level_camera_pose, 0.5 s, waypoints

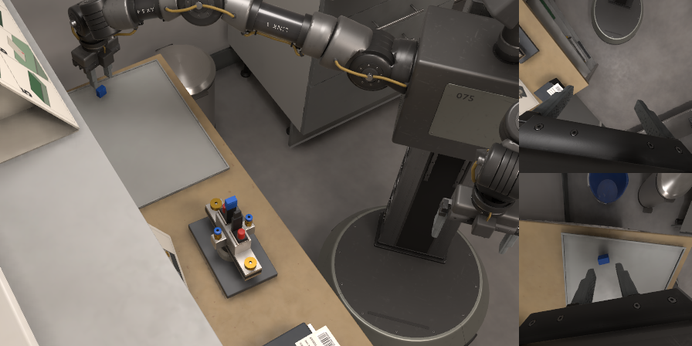R -322 1430 1270, 0 100 0, 64 0 77, 36. L 434 1160 680, 0 100 0, 97 0 -25, 110. Base. Camera 1502, 4 82 57, 100 -5 0
R419857568500600500564500577036 L609790420500600500597500475110 B500500500

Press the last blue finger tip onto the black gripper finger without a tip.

R419860568500600500563500577036
